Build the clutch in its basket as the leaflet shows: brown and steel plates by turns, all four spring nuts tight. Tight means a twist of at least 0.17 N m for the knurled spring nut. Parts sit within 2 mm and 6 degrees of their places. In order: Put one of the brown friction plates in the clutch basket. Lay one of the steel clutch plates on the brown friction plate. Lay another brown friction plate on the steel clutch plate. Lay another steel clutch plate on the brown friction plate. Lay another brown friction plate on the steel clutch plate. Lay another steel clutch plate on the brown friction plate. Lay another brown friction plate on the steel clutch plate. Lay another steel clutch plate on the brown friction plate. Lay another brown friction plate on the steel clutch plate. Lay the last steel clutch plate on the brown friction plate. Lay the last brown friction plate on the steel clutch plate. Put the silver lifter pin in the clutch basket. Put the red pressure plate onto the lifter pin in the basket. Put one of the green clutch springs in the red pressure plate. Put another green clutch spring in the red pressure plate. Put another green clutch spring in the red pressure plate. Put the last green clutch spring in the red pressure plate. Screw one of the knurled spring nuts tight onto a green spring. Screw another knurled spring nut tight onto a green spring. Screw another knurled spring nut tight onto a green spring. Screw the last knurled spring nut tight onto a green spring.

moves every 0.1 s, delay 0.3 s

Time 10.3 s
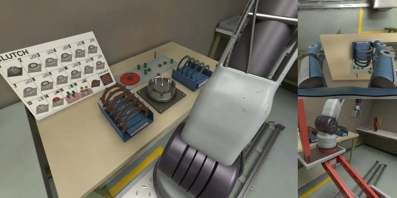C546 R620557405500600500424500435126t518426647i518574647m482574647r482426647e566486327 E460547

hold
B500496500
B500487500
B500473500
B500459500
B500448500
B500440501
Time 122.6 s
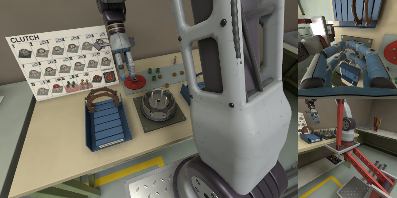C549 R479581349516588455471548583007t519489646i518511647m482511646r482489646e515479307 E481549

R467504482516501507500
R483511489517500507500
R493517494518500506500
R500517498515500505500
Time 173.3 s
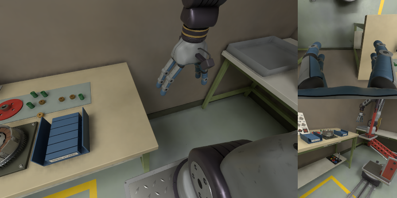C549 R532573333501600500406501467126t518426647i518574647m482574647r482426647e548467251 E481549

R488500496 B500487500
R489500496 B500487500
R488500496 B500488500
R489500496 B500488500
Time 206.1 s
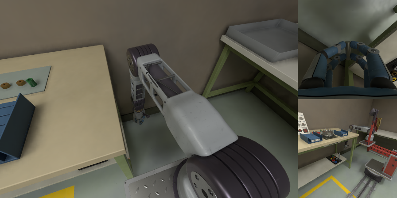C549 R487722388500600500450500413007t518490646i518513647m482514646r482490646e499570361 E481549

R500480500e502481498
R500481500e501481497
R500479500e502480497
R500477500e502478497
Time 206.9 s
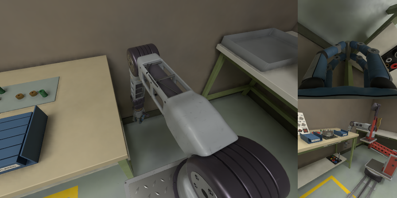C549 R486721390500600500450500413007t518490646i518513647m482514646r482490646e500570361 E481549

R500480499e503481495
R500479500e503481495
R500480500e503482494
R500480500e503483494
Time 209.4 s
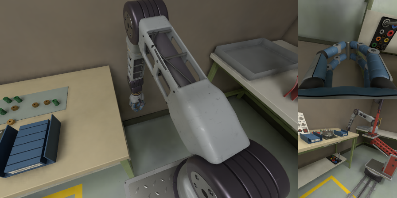C549 R485678390500600500410500457007t518490646i518513647m482514646r482490646e504528352 E481549

R498459489485522502500
R497461490484522502500
R498462491484522503500
R499462491484522503500
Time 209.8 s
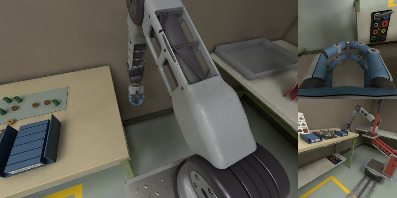C549 R485659386497599489401495487007t518490646i518513647m482514646r482490646e509516348 E481549

R499462490484522503500
R499462489484522503500
R499462489484522503500
R499464489484522503500
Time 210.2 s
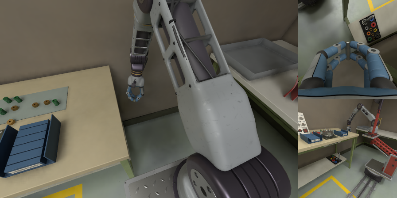C549 R484644382487594470402492519007t518490646i518513647m482514646r482490646e515510345 E481549

R498466489484522504500
R495470486485520508500
R492475484485519512500
R488480482485517515500
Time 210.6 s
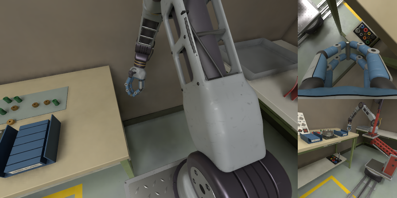C549 R483628377472586457413496549007t518490646i518513647m482514646r482490646e521504343 E481549

R485483481486517516500
R484483480486516517500
R485483479486516517500
R485484480486516518500
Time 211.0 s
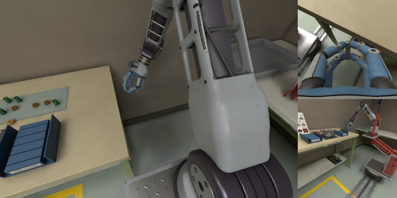C549 R479618370447569451429496571007t518490646i518513647m482513646r482490646e527501342 E481549

R483485480487516518500
R479491480488515518500t500512495m500480491
R475497479489513517500
R471505478490510518500
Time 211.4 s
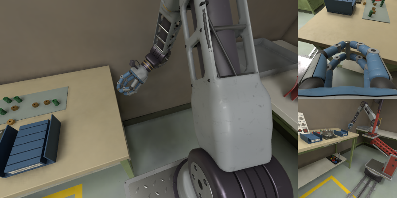C549 R472611362423545455448497585007t518490646i518513647m482513646r482490646e530501343 E481549

R468511478492507518500
R470515481494505515500
R474516484496503511500
R483514490498502507500
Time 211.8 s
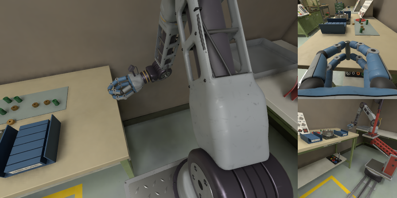C549 R461610353408518464464500593007t518489647i518513646m482513646r482490646e524510349 E481549

R491512495499501503500
R497506498
R499503499
hold
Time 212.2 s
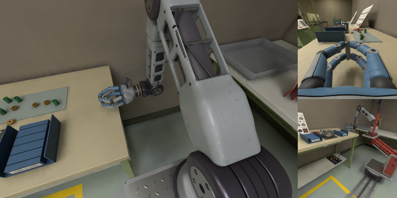C549 R452615348406504467467500595007t518489647i518513646m482513646r482490646e517519352 E481549

R500501500
hold
hold
hold
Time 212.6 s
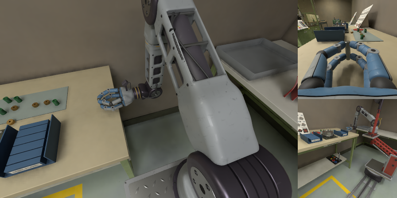C549 R451616348405504468468500595007t518489647i518513646m482513646r482490646e515521353 E481549

hold
R500502500
R499504500
R499506500499500500500
R499506499
R500506500
R500504500
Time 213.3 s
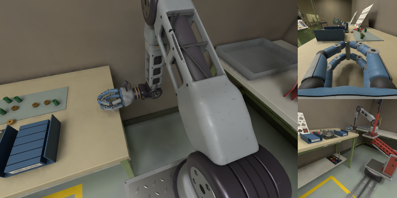C549 R451618348405504468468500595007t518489647i518513646m482513646r482490646e515522354 E481549

R500503500
R500502500
R500502500
hold
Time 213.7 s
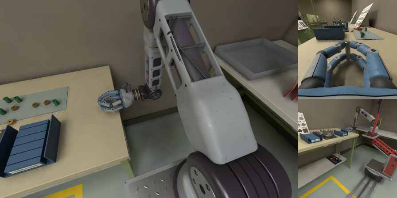C549 R451620348405503468468501595007t518489647i518513646m482513646r482490646e515524355 E481549

R500502500
R501502500
R500502500
R500501500
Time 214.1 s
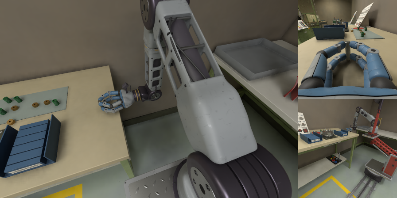C549 R451620348405503468468501595007t518489647i518513646m482513646r482490646e514525355 E481549

hold
R500500500
hold
hold
hold
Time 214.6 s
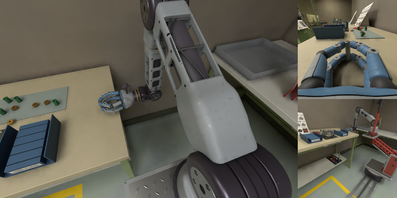C549 R451621348405503468468501595007t518489647i518513646m482513646r482490646e514525355 E481549

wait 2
Rt500510496i500484493m500485494r500514494
Rt500503499i500494498m500495498r500505498
Rt500499500i500501500m500501500r500499500
hold
Rt500499500i500501500m500501500
Rr500500499
Rt500497500i500502500m500503500r500497500
Rt500492500i500507500m500507500r500492500
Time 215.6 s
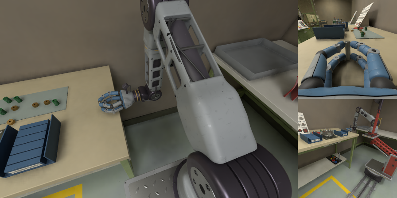C549 R451621348405503468468501595012t518487647i518515647m482515647r482488646e514525355 E481549

Rt500491499i500508499m500509500r500490500
Ri500506499m500506500
Rt500497500i500502500m500502500r500496500
Rm500499500
hold
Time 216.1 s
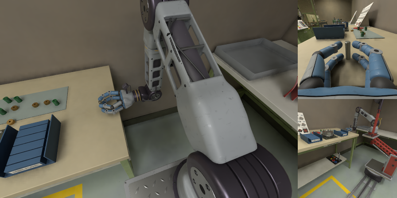C549 R451621348405503468468501595027t518479646i518522646m482523647r482479646e514525355 E481549

R499498500501500497500
R499496500503500493500
R498493499505500487500
R496492499506500482500
R495489498507500478500
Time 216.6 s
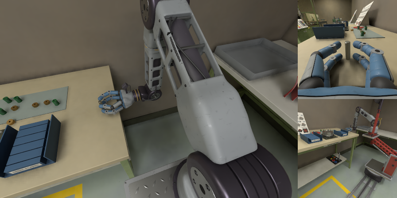C549 R451620348406508468468500595028t518478647i518522647m482522646r482478646e515522354 E481549

R494489498508500475500
R494488498509500474500
R494490498509500474500
R495490499509500474500
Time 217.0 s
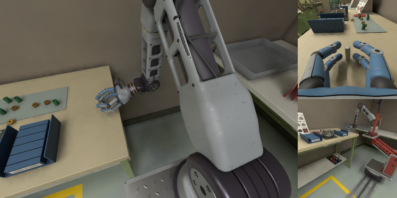C549 R449617347412537470468500595028t518478647i518522647m482522646r482478646e514504341 E481549

R495491499508500476500
R495492499507500479500
R495494499506500482500
R496495499505500485500
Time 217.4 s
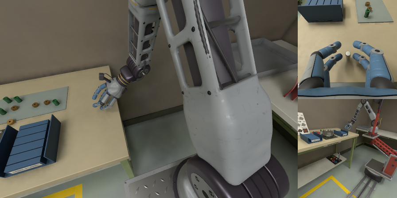C549 R448615347428565476468500595028t518478647i518522647m482522646r482478646e513491327 E481549

R497497500504500489500
R499499500502500494500
hold
R500500500
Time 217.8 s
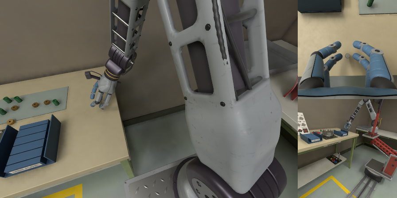C549 R446613347446582482468500595028t518478647i518522647m482522646r482478646e511484313 E481549

hold
hold
R499500499500500499500
Rt500502500i500498500m500499500r500501500
R499500499t500506500i500495500m500495500r500504500
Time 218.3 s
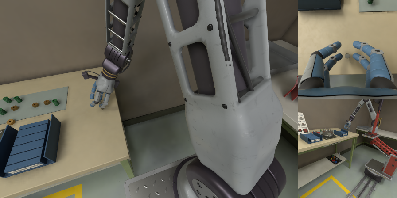C549 R446613347448584482468500595028t518478647i518522647m482522646r482478646e511483313 E481549

Ri500495500
Rt500506500i500495500m500495500r500504500
Rt500506500i500495500m500495500r500504500
Rt500506500i500495500m500495500r500504500
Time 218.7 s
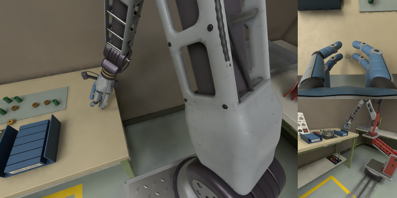C549 R446613346449584483468500595022t518481647i518519647m482520647r482480646e511483312 E481549

Rt500506500i500495500m500495500r500504500
Rt500506500i500494500m500495500r500504500
Rt500506500i500494500m500498500r500504500
Rt500505500i500494500m500500499r500499500
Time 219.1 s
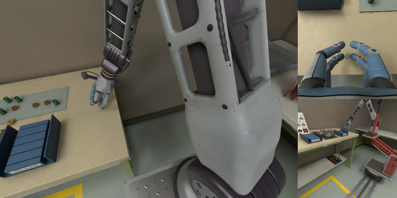C549 R446613346449584483468500595008t518489647i518513647m482514647r482485646e511483312 E481549

Ri500494500r500499500
Rt500503498i500495498m500493498r500506498
Rt500507496i500490495m500487496r500512496
Rt500511494i500484491m500482493r500518493
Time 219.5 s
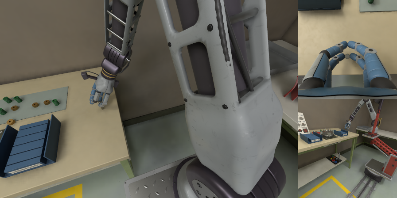C549 R446613346449584483468500595000t518494647i518508648m482514646r482485647e511483312 E481549

Rt500511494m500482492
Ri500485492r500517493
R500498500
R499495500
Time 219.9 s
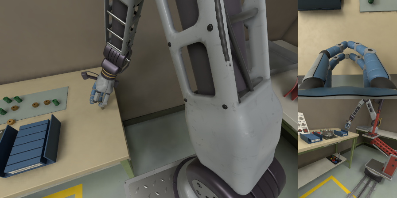C549 R446613346449584483468500595000t518496646i518506646m482511646r482487646e511483313 E481549

R499487500
R500478500
R500468500
R500461501
R500456501
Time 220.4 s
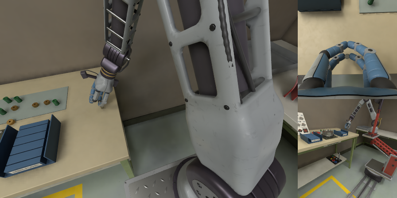C549 R446610346449584482468500595000t518496646i518506646m482511646r482487646e512481310 E481549

R500454502
R500459501
R500468500
R500480500
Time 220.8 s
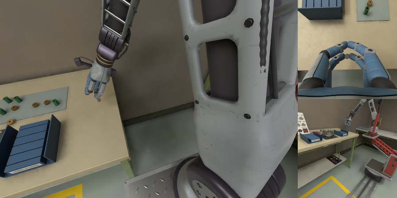C549 R446594346449584483468500595000t518496646i518506646m482511646r482487646e519475301 E481549

R499491500
hold
hold
hold
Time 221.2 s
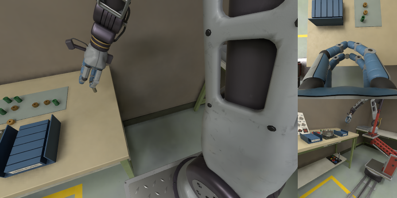C549 R446583347449584483468500595000t518496646i518506646m482511646r482487646e522473296 E481549

hold
B500503500
B501508500
B501516500
R500500500 B500522500
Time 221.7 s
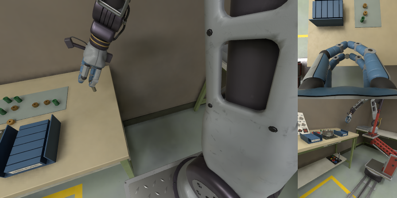C549 R446582347449584482468500595000t518496646i518506646m482511646r482487646e522473296 E481549

B500529500
B500535500
B500541500
B501546500
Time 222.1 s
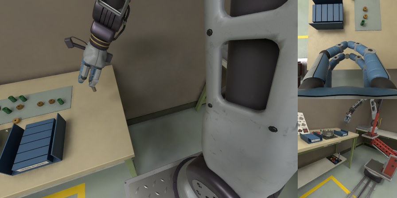C549 R446582346449584482468500595000t518496646i518506646m482511646r482487646e522473296 E481549

B501551500
B501556500
B501561501
B501565501
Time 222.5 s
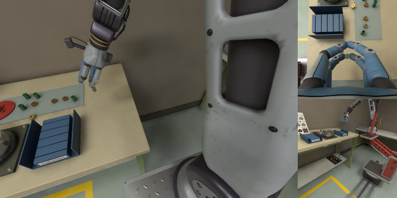C549 R446582346449584482468500595000t518496646i518506646m482511646r482487646e522473296 E481549

B500569500
B501572500
B501574500
B501576501
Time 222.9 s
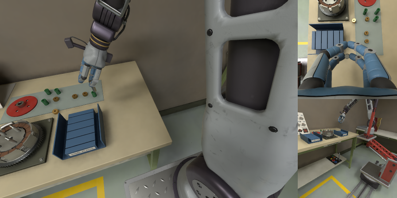C549 R446582346449584483468500595000t518496646i518506646m482511646r482487646e526473297 E481549

B501578500
B501579500
B501580500
B501579501
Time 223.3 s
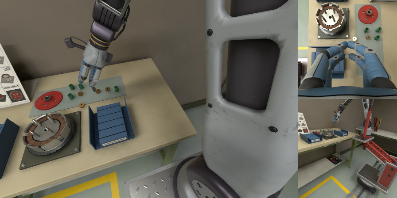C549 R446582346449584483468500595000t518496646i518506646m482511646r482487646e522473296 E481549

B501579501
B501577500
B501576500
B501573500
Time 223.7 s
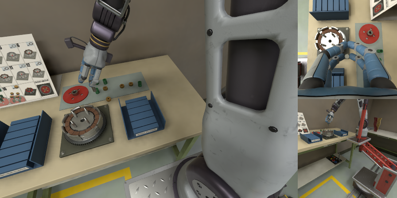C549 R446582346449584483468500595000t518496646i518506646m482511646r482487646e522473296 E481549

B501570500
B501566500
B501563500
B501559501
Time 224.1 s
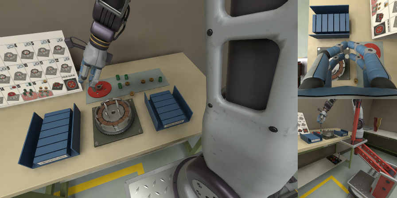C549 R446582346449584483468500595000t518496646i518506646m482511646r482487646e526473297 E481549

B501554500
B501548500
B501543500
B500538501
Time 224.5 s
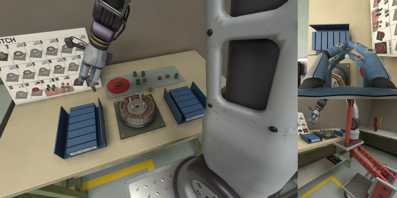C549 R446582346449584483468500595000t518496646i518506646m482511646r482487646e523473296 E481549

B500532500
B501525500
B501518500
B500512500
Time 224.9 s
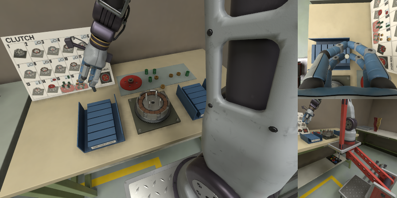C549 R446582347449584483468500595000t518496646i518506646m482511646r482487646e523473296 E481549

hold
hold
hold
hold
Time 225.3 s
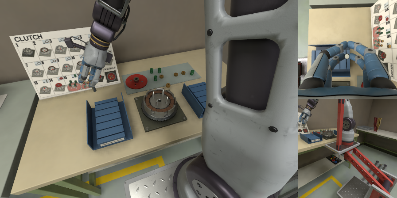C549 R446582346449584483468500595000t518496646i518506646m482511646r482487646e523473296 E481549

hold
R511500500
R525500500
R540499499
R549498499
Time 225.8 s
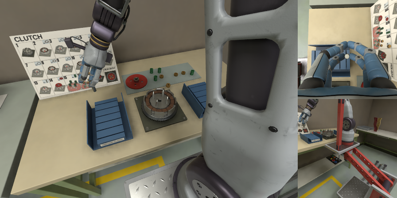C549 R447582346449584482468500595000t518496646i518506646m482511646r482487646e523473296 E481549

R555497498
R557498498
R557500499
R557501499
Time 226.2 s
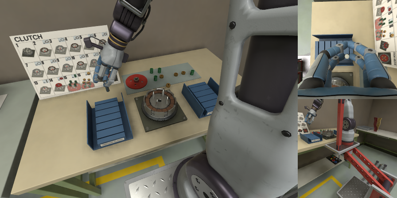C549 R462582346448584483468500595000t518496646i518506646m482511646r482487646e529471293 E481549

R554502499
R552502499
R550502500
R549502499
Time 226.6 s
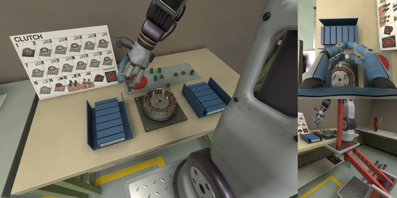C549 R488582346448584483468500595000t518496646i518506646m482511646r482487646e539468287 E481549

R545504500
R539505500
R527511501
R515517501
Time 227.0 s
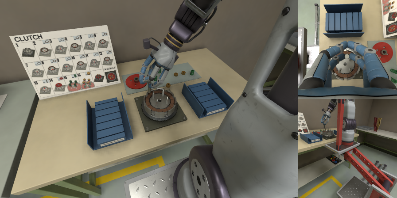C549 R507583346448584483468500595000t518496646i518506646m482511646r482487646e544468286 E481549

R506522501
R502522500
R500519501
R499514501
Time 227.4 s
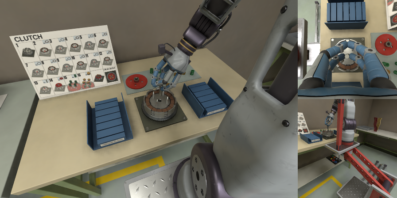C549 R515587346448584482468500595000t518496646i518506646m482511646r482487646e546468289 E481549

R499508500
hold
hold
R499500501
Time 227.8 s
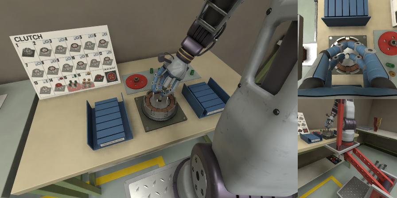C549 R515594346448584482468500595000t518496646i518506646m482511646r482487646e546470295 E481549

hold
R500500500
hold
hold
hold
